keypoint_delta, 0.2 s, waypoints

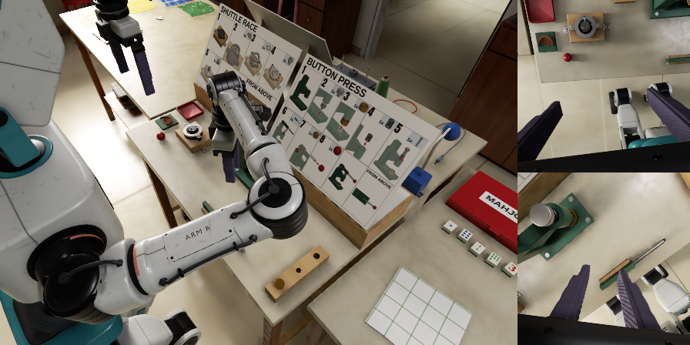R -70 655 580, 0 100 0, -17 0 -99, 42. L -325 490 761, 0 100 0, 67 0 -74, 128. Base. Camera 833, 0 75 66, 100 0 0

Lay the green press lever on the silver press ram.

R491516490509499497490499502 L500500500 B500500500
